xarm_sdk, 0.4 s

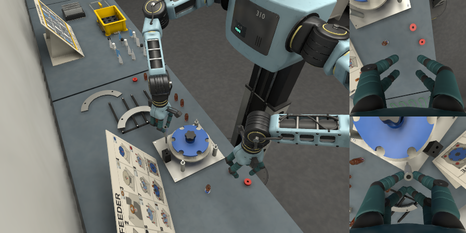R 465 -34 970, 2 1 -100, 87 50 3, 13, tips 18 -13 131, 19 16 131, -19 4 131, -19 -8 131. L 339 308 1031, 0 0 -100, -94 34 0, 36, tips 18 26 131, 19 -26 131, -19 -26 131, -19 26 131. Base. Camera 714 544 1753, -31 -57 -76, -87 49 -2
right.set_servo_cartesian([464.8, -34.0, 970.1, 178.5, 0.0, 119.9])
right.set_gripper_position(96)
right.move_thumb(18.3, -12.9, 130.9)
right.move_index(18.6, 15.9, 131.0)
right.move_middle(-18.6, 3.8, 130.6)
right.move_ring(-18.6, -7.8, 130.5)
left.set_servo_cartesian([339.4, 307.7, 1031.3, 179.8, -0.1, -109.9])
left.set_gripper_position(274)
left.move_thumb(18.3, 26.4, 131.1)
left.move_index(18.6, -25.8, 130.8)
left.move_middle(-18.6, -25.8, 130.8)
left.move_ring(-18.6, 25.8, 130.7)
base.move(0.0, 0.0, 0.0)

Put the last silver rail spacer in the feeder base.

right.set_servo_cartesian([464.8, -33.5, 958.5, 178.5, 0.0, 119.9])
right.set_gripper_position(0)
right.move_thumb(18.3, -6.4, 128.7)
right.move_index(18.6, 5.2, 127.4)
right.move_middle(-18.6, -5.2, 126.0)
right.move_ring(-18.6, 0.9, 126.7)
left.set_servo_cartesian([339.5, 307.9, 1031.3, 179.7, -0.1, -109.9])
left.set_gripper_position(272)
left.move_index(18.6, -25.5, 130.7)
left.move_middle(-18.6, -26.2, 130.9)
left.move_ring(-18.6, 25.6, 130.4)
base.move(0.2, 0.0, 0.0)
